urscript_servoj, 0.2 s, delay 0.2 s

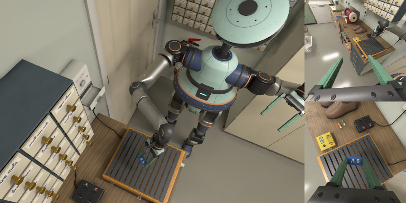R joints 80 19 -67 76 -132 102 78, 600 -152 1102, 39 -23 -89, -52 -85 0, 45. L joints 103 103 -41 135 -56 79 27, 296 282 1343, 71 -40 -58, -39 -91 16, 80. Torso joints 447. Camera 865 -78 2079, -50 -14 -85, -40 92 8
servoj([1.3950, 0.3257, -1.1764, 1.3291, -2.3029, 1.7764, 1.3631]) # right
rq_move(112) # right
servoj([1.7982, 1.8048, -0.7225, 2.3510, -0.9844, 1.3761, 0.4639]) # left
rq_move(0) # left
set_torso([0.447])

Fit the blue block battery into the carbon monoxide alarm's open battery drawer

servoj([1.5962, 0.3324, -1.2774, 1.2779, -2.1290, 1.8540, 1.4852]) # right
rq_move(142) # right
servoj([1.7967, 1.8109, -0.7254, 2.3551, -0.9835, 1.3706, 0.4605]) # left
set_torso([0.448])
